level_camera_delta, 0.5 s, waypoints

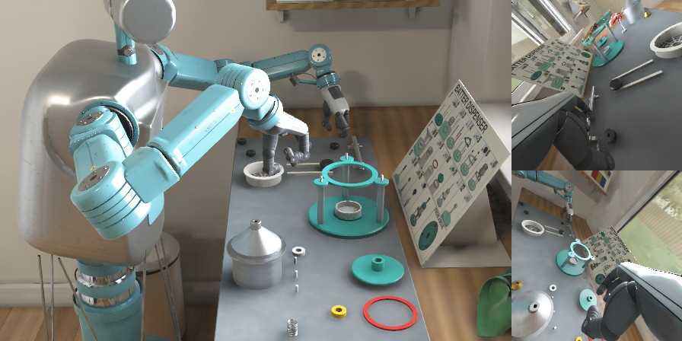R 39 592 1182, 0 100 0, 78 0 62, 13, tips 17 27 106, 17 67 108, 6 43 74. L 199 814 1838, 0 100 0, -47 0 88, 24, tips 17 -19 106, 17 -74 107, 6 -43 74. Base. Camera 865, -1 45 89, 100 3 0

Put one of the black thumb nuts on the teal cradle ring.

R500500500500500500499t500500500i500500500m500500500 L501542499500500500501t500500500i500500500m500500500 B500500500
